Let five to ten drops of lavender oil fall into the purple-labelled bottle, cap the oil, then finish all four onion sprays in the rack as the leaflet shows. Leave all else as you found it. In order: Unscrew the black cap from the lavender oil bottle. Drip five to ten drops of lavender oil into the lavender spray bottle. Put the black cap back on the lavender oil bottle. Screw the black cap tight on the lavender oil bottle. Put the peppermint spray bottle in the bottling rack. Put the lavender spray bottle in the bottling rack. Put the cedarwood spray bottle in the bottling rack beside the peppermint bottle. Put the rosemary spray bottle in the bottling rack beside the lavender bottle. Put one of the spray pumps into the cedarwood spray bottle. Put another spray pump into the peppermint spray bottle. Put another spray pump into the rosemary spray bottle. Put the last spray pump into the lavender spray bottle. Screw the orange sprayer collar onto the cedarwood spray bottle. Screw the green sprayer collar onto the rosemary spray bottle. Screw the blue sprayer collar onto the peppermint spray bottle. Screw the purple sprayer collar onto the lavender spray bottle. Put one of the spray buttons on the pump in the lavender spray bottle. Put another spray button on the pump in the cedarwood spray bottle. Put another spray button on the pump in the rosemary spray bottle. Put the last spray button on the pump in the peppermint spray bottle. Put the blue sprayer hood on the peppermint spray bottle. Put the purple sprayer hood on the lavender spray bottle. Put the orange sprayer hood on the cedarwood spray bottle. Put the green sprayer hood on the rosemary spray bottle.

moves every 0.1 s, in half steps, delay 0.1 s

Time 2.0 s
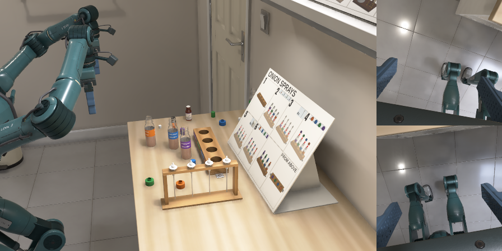C526 R422632553501600501529500404110e413611487 L403636661499600498526498404110e338615682

hold
R500496500 L500496500
R500488500e500488500 L500486500e500488500
R500474500e500474500 L500474500e500472500
R500462500e500462500 L500462500e500462500
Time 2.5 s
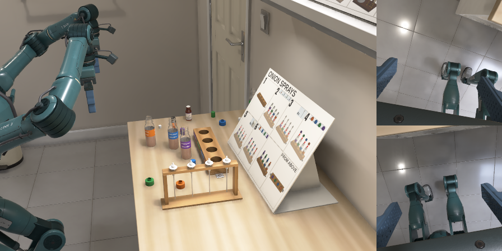C526 R422630553501600501529500404110e413610488 L403634661499600498526498404110e338615682

R500452500e499456502 L500452500e501456498
R500448500e498452503 L500448500e502454497
R500454500e499458502 L500456500e500458500
R500460500e500460500 L500462500e500462500
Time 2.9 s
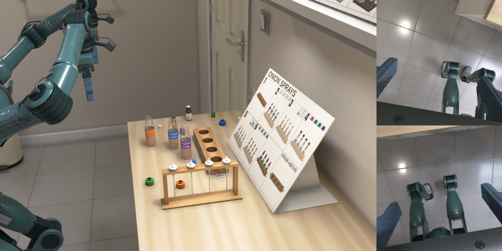C526 R422620553501600501529500404110e413601488 L403624661499600498526498404110e338606682

R500460500e500460500 L500460500e500460500
R500460500e500460500 L500460500e500460500
R500464500e501462498 L500462500e499462502
R500460500e500458500 L500458500e500458500
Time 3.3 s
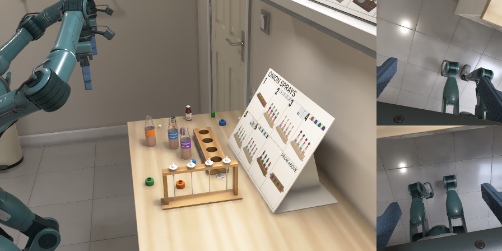C526 R422612553501600501529500404110e413593488 L403615661499600498526498404110e338597682

R500458500e500458500 L500458500e500458500
R500458500e500460500 L500460500e500460500
R500462500e500460500 L500462500e500462500
R500464500e500462500 L500464500e499462502
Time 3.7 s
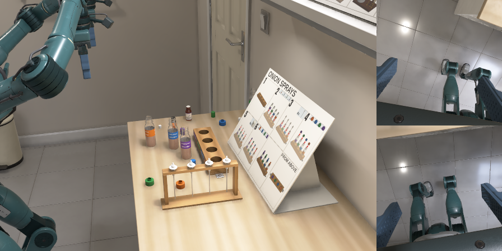C526 R422603553501600501529500404110e413584488 L403607661499600498526498404110e338589682

R500462500e500460500 L500462500e500460500
R500458500e500460500 L500460500e500460500
R500462500e500460500 L500462500e500460500
R499470502e502466497 L500470500e498464503
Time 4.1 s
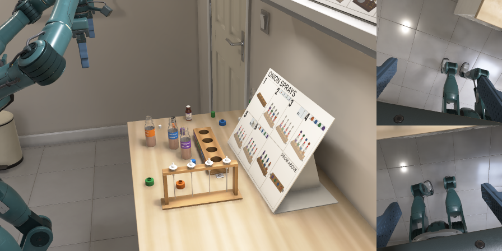C526 R422595553501600501529500404110e413576488 L403599661499600498526498404110e338580682

R500484500e502478497 L500482500e498476503
hold
hold
hold
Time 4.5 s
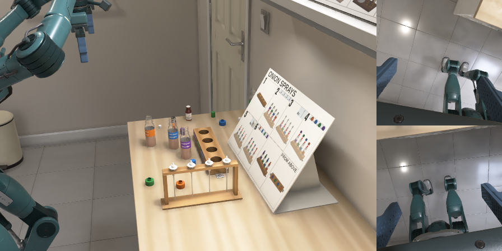C526 R422592553501600501529500404110e413571487 L403596661499600498526498404110e338575682

hold
hold
L500500500 B503500498
B513501493
B527502485
